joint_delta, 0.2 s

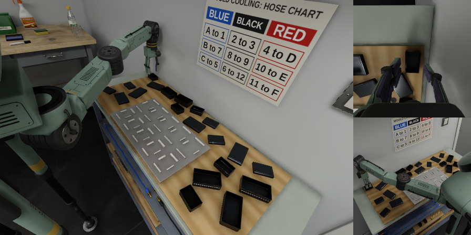R joints -45 102 95 21 -99 -99 -65, 808 403 921, 0 0 -100, 100 -1 0, 54. Torso joints 613. Base. Camera 280 -469 1392, 51 57 -65, 78 -62 7

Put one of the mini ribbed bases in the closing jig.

R490496497523500506502500 B500500500
